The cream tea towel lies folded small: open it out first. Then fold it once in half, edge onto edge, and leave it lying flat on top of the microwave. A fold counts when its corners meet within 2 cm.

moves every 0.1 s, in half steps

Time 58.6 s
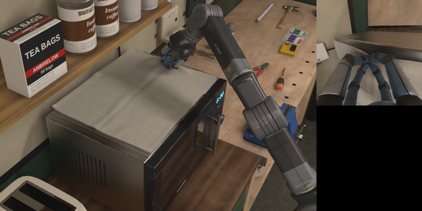C537 R519691564456585527515537408008t500488645i513498646m498512645r489500645e585678475

R500500500i496502498m502497499
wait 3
R497482495t500504498i492502496m502492496r506500497
R494462492t500508495i486502492m502486492r512500493
R492444488502500501500t500510494i483502490m502483490r515500491
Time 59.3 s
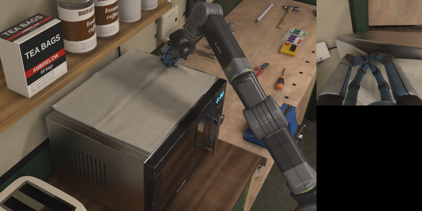C537 R518688564456585527515537408004t500490644i511497645m497510645r491500644e585678476

R493440486503500503500m503484491r514500492
R495454488
hold
hold
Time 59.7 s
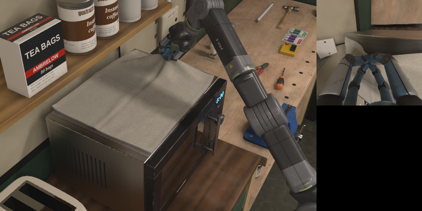C537 R518682562455585528514538409004t500490644i511497645m497510644r491500644e586679480

hold
hold
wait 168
R490470478503504508500
R478440455508506515500
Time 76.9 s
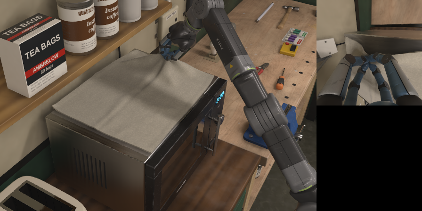C537 R518681562455585528514538409004t500490644i511497645m497510644r491500644e586679480

R468414430511508520500
R462406419513508522500
R457412410511502520500
R452422403511498518500
